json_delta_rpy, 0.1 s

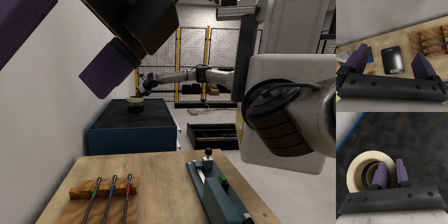R 705 -503 1065, 69 -27 -67, -36 -93 0, 21. L 286 463 1309, 61 34 -72, 10 -93 -36, 94. Base. Camera 156 578 1315, 28 -91 -30, -95 -30 1

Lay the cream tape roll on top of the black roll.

{"right": {"position": {"x": 0.3, "y": -0.2, "z": -6.0}, "grip": 0.00}}
